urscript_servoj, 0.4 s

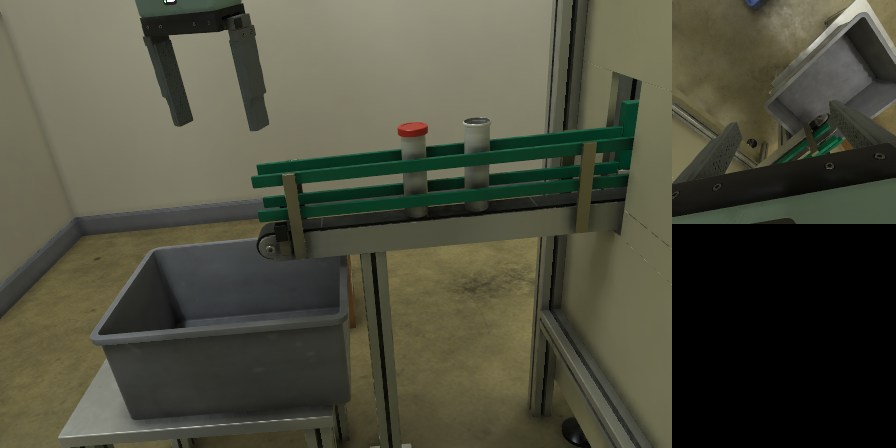R joints 0 7 -35 33 -89 -39 -35, 513 11 901, 7 -1 -100, 18 98 0, 110. Torso joints 312. Base. Camera 5 -346 1030, 83 36 -43, 35 -93 -11
servoj([-0.0022, 0.1295, -0.6146, 0.5770, -1.5534, -0.6767, -0.6049])
rq_move(0)
set_torso([0.312])
set_base([0.000, 0.000, 0.0000])

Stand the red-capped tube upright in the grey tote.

servoj([0.1658, 0.1250, -0.5971, 0.5449, -1.3386, -0.6486, -0.2048])
